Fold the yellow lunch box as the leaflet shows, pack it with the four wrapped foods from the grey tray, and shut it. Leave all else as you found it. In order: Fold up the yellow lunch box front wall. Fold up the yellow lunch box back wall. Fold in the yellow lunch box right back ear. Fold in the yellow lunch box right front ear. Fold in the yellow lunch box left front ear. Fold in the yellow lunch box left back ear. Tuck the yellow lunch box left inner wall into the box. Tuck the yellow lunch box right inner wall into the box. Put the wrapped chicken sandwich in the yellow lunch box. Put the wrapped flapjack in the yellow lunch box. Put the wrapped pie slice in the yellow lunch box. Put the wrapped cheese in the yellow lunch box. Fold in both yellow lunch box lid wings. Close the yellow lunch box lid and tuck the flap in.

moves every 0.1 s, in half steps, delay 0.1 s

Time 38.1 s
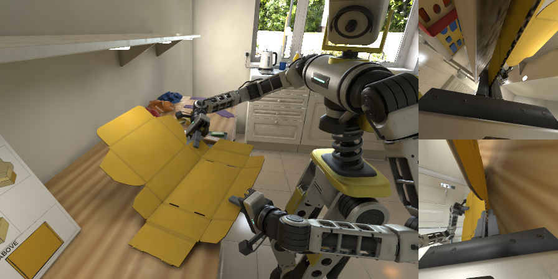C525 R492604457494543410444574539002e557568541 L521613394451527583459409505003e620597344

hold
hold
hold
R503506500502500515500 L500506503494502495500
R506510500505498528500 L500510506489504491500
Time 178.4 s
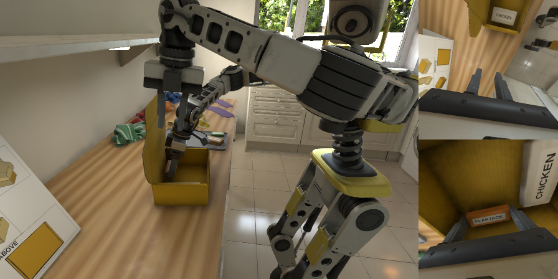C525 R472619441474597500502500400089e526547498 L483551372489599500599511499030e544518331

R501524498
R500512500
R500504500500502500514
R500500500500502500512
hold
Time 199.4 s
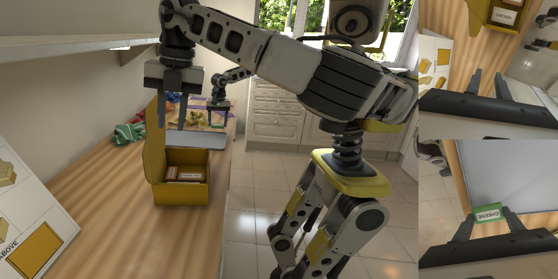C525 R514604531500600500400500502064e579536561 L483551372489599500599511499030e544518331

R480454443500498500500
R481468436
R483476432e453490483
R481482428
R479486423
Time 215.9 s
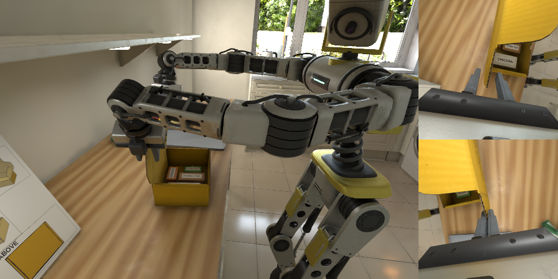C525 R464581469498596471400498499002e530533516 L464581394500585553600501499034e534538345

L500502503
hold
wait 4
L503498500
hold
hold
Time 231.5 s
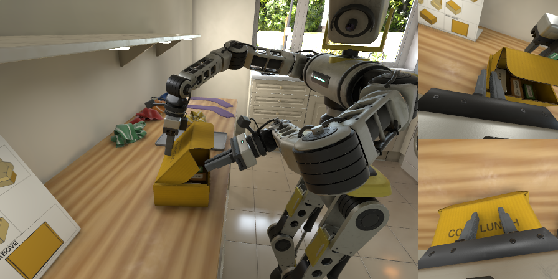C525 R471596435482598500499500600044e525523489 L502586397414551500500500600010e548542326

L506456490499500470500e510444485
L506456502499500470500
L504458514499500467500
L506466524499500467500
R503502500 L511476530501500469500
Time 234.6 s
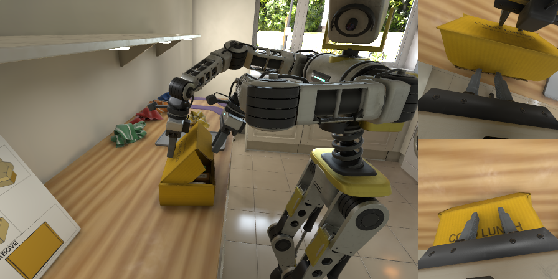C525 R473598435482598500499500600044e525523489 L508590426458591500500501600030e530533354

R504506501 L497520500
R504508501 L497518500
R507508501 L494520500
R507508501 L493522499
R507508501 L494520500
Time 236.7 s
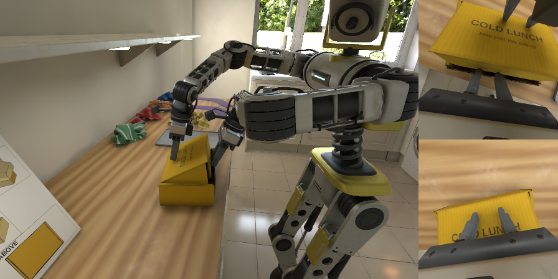C525 R475601435482598500499500600044e525523491 L508601426458591500500500600030e530538355

R507512501 L498508499
R507514501 L497508500
R507514501 L499508502
R508512499 L499506502
R508512499 L499506502
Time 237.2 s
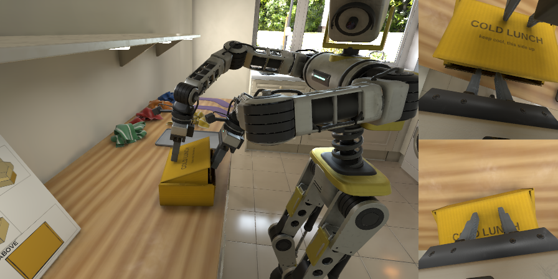C525 R476602435481598500499500600044e525523491 L508603426459591500500501600030e530539355

R508512499 L499506502
hold
L497502500
hold
hold
R504508501 L502494501
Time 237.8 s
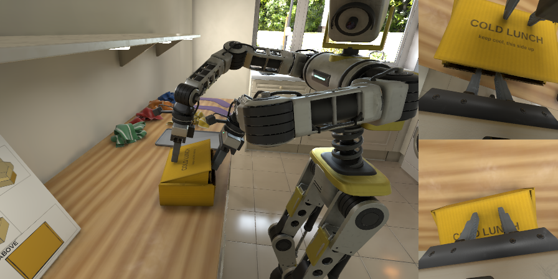C525 R476602435481598500499500600044e525523491 L508604426459591500500501600030e530540355

R502508501 L509488502
L513478501
R500508500 L515470498
L510464495
L500460494
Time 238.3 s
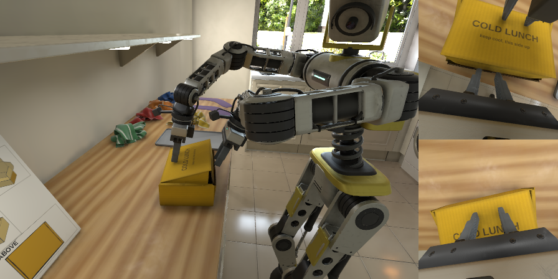C525 R476602435482598500499500600044e525524490 L511597425458591500500500600030e530537354

L487462494
L477468493e502476491
L467478492
R499504502 L464488493
R498492506 L463502491
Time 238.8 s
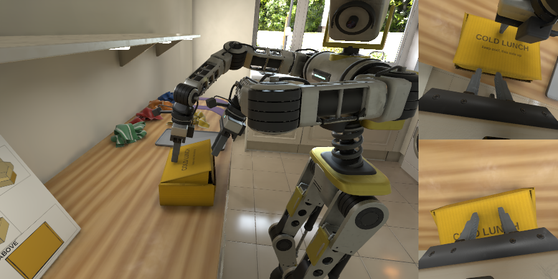C525 R476602435482598500499500600044e525524490 L505590424458591500500500600030e530532352

R495474512 L465510491
R498454530 L474516493
R505446549500500500506 L482516493
R511452563497500503500 L490516494
R519460570495500506506 L495514496
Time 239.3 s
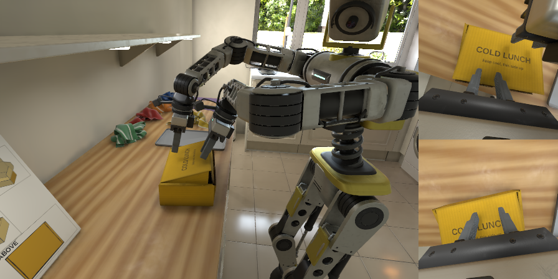C525 R477592445482598499499501600050e527516501 L499594422458591500500500600030e531534351

R525468575492500506500 L501518498
R532474576492500506506 L504522501
R535480576493502505500 L506524502
R536482574493502505506 L505522504
R534484574493500505500 L503520503
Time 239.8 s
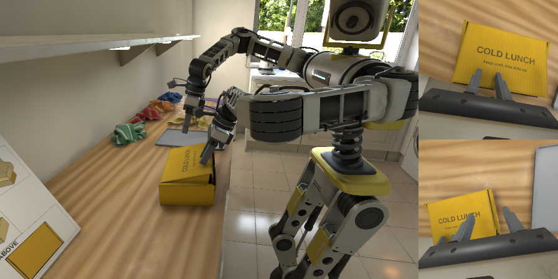C525 R484585463476597493500507600069e538511526 L499598421458591500500500600030e531537351

R531486574492500506506 L504522501e499504502
R533488569492502506500e562502572 L503522500
R536490563493502505506 L502518501
R532492552493500505500 L500512500
R527498545495500506500 L500508500
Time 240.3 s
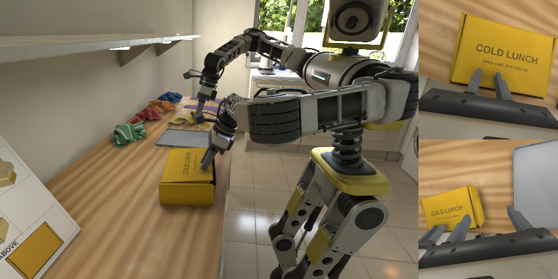C525 R494581483470594485499515599080e555512546 L500603422458591500500500600030e531538352

R519498533
R513500522
hold
hold
R500500500
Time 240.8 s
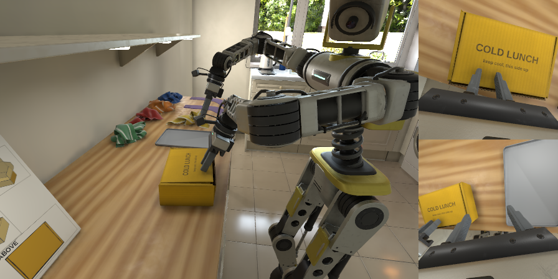C525 R497581488468593484499516599080e561514551 L500603422458591500500500600030e531538352

R500500500498500499500
hold
hold
hold
L500504500
L500506500
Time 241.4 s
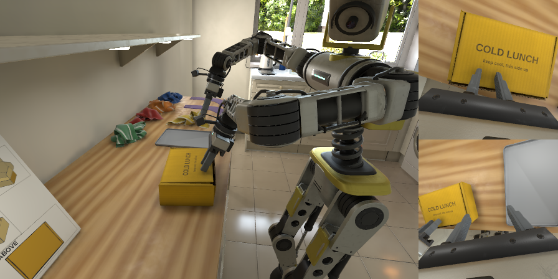C525 R497581488468593484499517599080e561515551 L500603422458591500500500600030e531539352

L503508500
L503508500
L501508498
L500508497
hold
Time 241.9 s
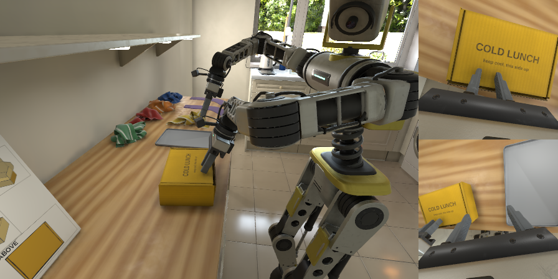C525 R497581488468593484499517599080e561515551 L500605422458591500501500600030e531539351

hold
hold
L498504499
L500506497
L500506497
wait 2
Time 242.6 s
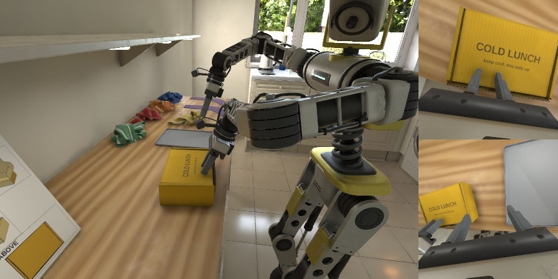C525 R497581488468593484499517599080e561515551 L500606421458591500501500600030e531540351

L500488497
L500472494
L499452483
R500498503500500500505 L501442472500500500513
R502496513 L502442462
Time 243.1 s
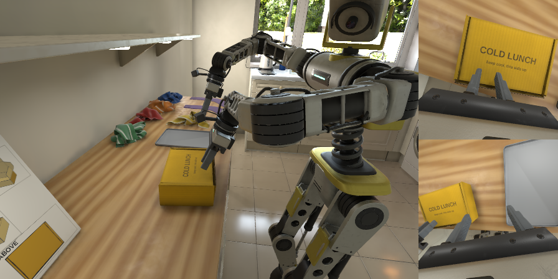C525 R497581488468593484499517599086e561515551 L500597418458591500500500600043e533535347

R507492522500500500504 L504446453500500500514
R509492526 L503454444
R509492526500500500505 L501462438500500500513
R509492526 L498470435
R510490528500500500505 L497472431500500500514e546482444
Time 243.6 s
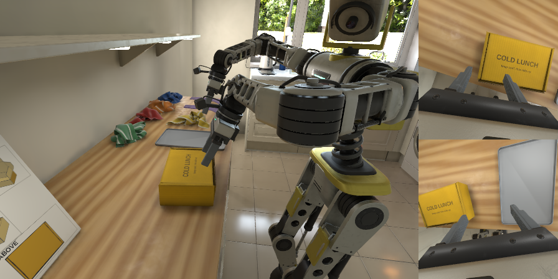C525 R500579495468593484499517599095e567517555 L501585402458591500501500600070e541530332

R510490528 L498474429
R509492529502500501505 L499476428500500500513
R509492529 L499482431
R509492526500500500505 L500486433498498499513
R509490526 L498488445
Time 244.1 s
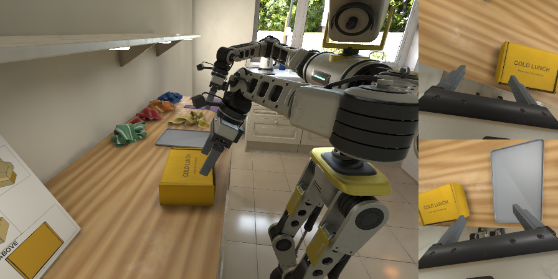C525 R502576503468593484499517599110e575520559 L500579382458591500500500600110e556528319

R509492526 L496492456500500500500
R507496517 L495494466
L497496476
L498498487
hold
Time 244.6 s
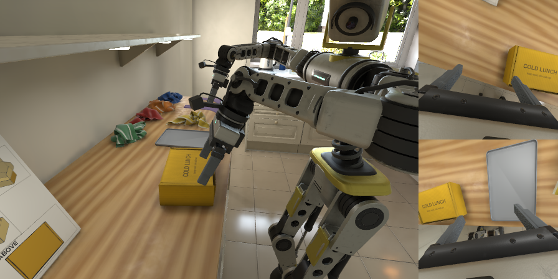C525 R504575506468593484499517599110e578522560 L500577375458591500501500600110e562528314

hold
hold
hold
hold
hold
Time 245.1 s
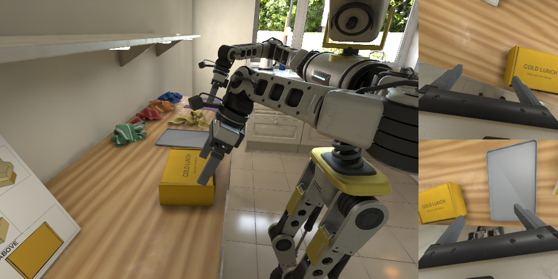C525 R504575506468593484499517599110e578522560 L499577375458591500501500600110e562528314

hold
hold
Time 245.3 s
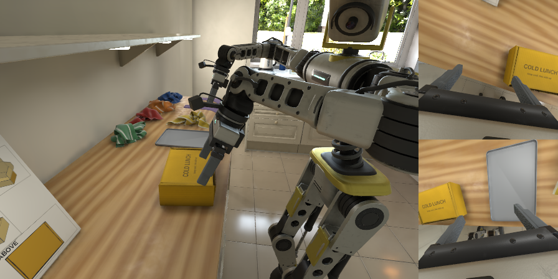C525 R504575506468593484499517599110e578522560 L499577375458591500501500600110e562528315

hold
hold
hold
hold
hold
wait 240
done
